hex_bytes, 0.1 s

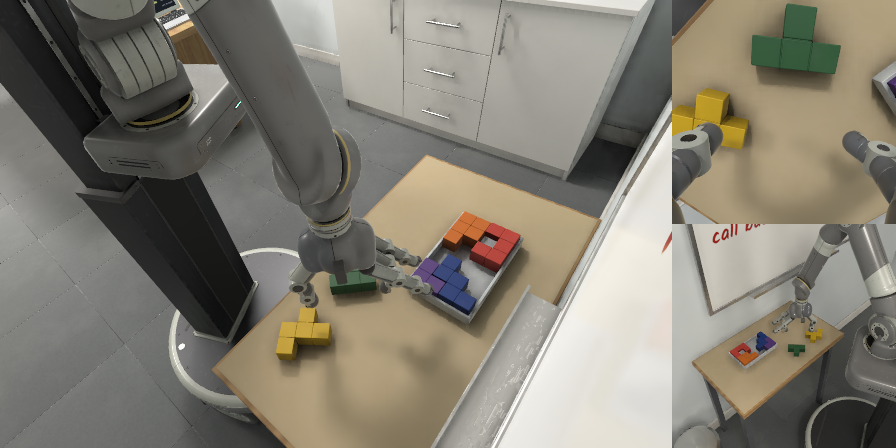R -48 553 348, 3 100 0, 99 -3 11, 105, tips 0 -65 176, 30 121 160, 0 63 178, -30 125 157. Base. Camera 646, -9 74 67, 99 12 0

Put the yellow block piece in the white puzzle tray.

78A6EE8038027F889F4F2800800800800800800800800800800800800800800800
